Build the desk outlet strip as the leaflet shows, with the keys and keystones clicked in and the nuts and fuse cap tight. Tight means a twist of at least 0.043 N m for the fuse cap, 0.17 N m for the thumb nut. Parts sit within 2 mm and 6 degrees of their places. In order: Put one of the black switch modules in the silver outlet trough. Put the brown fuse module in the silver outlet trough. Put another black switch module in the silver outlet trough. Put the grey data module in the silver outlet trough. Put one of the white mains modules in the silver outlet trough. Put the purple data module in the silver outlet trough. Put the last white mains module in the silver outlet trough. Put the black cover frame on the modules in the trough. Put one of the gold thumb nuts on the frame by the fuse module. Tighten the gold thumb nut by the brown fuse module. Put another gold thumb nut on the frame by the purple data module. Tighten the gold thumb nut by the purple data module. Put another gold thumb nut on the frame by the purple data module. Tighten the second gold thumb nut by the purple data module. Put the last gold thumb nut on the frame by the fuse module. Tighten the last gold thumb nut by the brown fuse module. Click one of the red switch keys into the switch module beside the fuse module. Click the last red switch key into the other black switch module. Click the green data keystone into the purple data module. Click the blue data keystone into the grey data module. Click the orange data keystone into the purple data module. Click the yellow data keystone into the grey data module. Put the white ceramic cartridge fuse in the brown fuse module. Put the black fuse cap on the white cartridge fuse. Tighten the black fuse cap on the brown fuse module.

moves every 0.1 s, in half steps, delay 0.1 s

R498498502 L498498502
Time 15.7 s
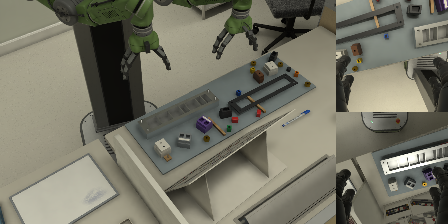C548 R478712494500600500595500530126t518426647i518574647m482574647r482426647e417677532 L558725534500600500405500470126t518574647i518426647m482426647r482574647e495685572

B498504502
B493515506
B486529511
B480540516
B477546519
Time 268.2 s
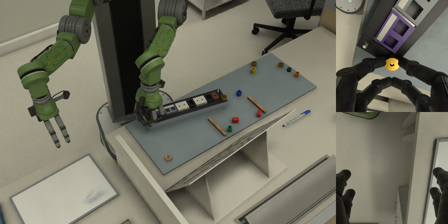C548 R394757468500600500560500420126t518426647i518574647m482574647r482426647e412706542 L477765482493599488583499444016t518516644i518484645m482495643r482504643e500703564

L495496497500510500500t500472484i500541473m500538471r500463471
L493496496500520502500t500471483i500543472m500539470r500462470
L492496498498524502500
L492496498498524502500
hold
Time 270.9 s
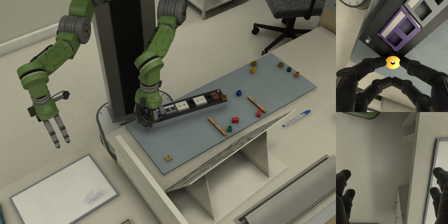C548 R394758468500600500559500420126t518426647i518574647m482574647r482426647e412706542 L477764481494599488589500455017t519517644i518484645m482496644r482505644e500702564

Lt500474487i500538477m500534475r500466476
Lt500473486i500540475m500535473r500465474
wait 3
L502496502500508500500
L499496504500518500500
L499496504500522500500
L499496504500524500500
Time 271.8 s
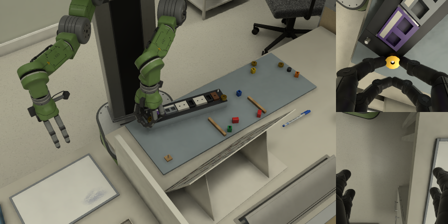C548 R394758468500600500560500420126t518426647i518574647m482574647r482426647e412706542 L477764481492599488585500447017t519517644i518484645m482496643r482505644e500703564

L499498504500524500500
L499498504500522500500
L501498506500522500500
L501498506500522500500
L504498509500522498500
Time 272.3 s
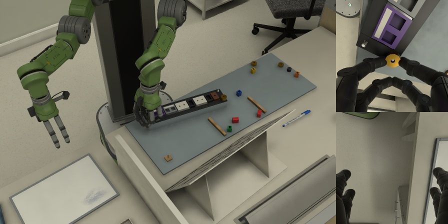C548 R394758468500600500559500420126t518426647i518574647m482574647r482426647e412706543 L476764481490599490575500433015t519516644i518485645m482496643r482505644e500703563

L504498509500522498500
hold
L507498506500506500500
hold
hold
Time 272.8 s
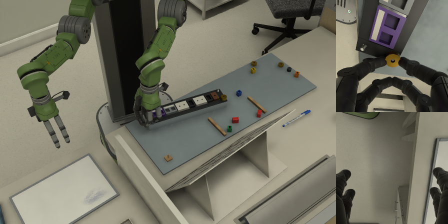C548 R394758468500600500559500420126t518426647i518574647m482574647r482426647e412706543 L475764482489599490566500425016t519516644i518485645m482496643r482505644e500703563

L505498505t500480490i500532482m500528481r500472481
Lt500493497i500512496m500510495r500489495
Lt500501500i500499500m500499500r500500501
Lt500501500i500499500r500501500
L503500507500510498500t500501500i500499500m500499500r500501500
L501500506500520498500
L497500505500524500500i500501499r500500499
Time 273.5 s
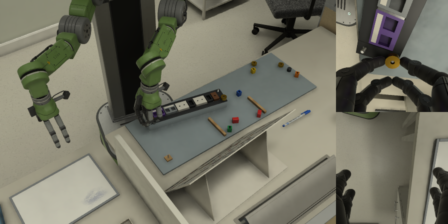C548 R394757468500600500560500420126t518426647i518574647m482574647r482426647e412706542 L476764482489599491561500421021t519519645i518482646m482493644r482508645e500703563

L497498503500522500500
L499498504500516500500
hold
hold
Lt500499499
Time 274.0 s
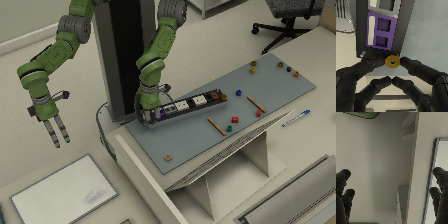C548 R394757468500600500559500420126t518426647i518574647m482574647r482426647e412706542 L475764483488599493551500414021t519519645i518482645m482493644r482508644e500703563

hold
L502498500500498502500
Lt500504502i500500501m500496502r500503503
Li500499501m500497502r500504502
Lt500492498i500516494m500513494r500487494
Lt500476490i500533483m500531481r500469481
Lt500469484i500542472m500539470r500461471
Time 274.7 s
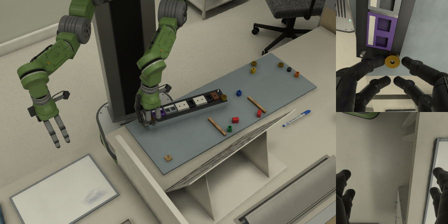C548 R394757468500600500559500420126t518426647i518574647m482574647r482426647e412706542 L475764483488599493552500415018t519518645i518484645m482495644r482507644e500703563

Li500540474m500536473r500464474
Lt500472485i500541473m500537472r500464473
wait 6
L502498502500508500500
L501498504500514500500
L501498504500518500500
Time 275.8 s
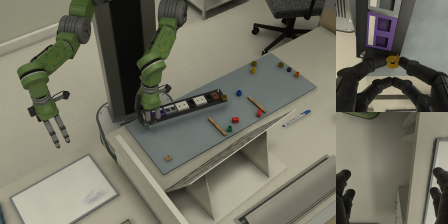C548 R394757468500600500559500420126t518426647i518574647m482574647r482426647e412706542 L475764483487599493549500413015t519516644i518485645m482496644r482505643e500703562

L501498504500518500500
L501498504500518500500
L501498504500518500500
hold
hold
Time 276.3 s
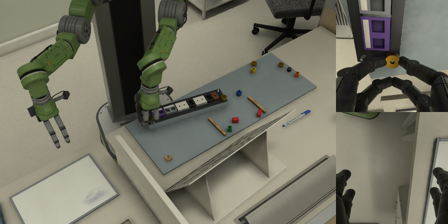C548 R394757468500600500559500420126t518426647i518574647m482574647r482426647e412706542 L475764483486599495536501407015t520516644i518485645m482496644r482505643e500704562

hold
L502496502t499486494i500523489m500521488r500480489
Lt499500500i500501500m500501500r500499500
L502494502t500501500i500499500m500499500r500501500
L502490502t500501500i500499500m500499500r500501500
L502470502m500500499r500500499
L509450506i500502499m500501499r500499499
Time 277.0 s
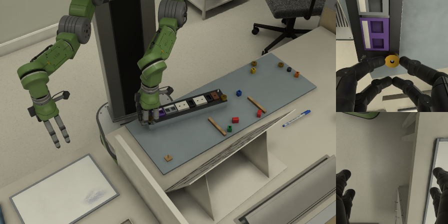C548 R394757468500600500560500420126t518426647i518574647m482574647r482426647e412706542 L475763483486599495536501407021t520518645i518482646m482494645r482508644e500703562

L545450518500496500500t500503500i500499500m500496500r500504500
L589468534500490500500t499503501i500497501m500488502r500511502
L617488545500486500500m500487502r500512502
L629502547502484498500i500497501m500489502
L629508547502482498500t499500501r500505501
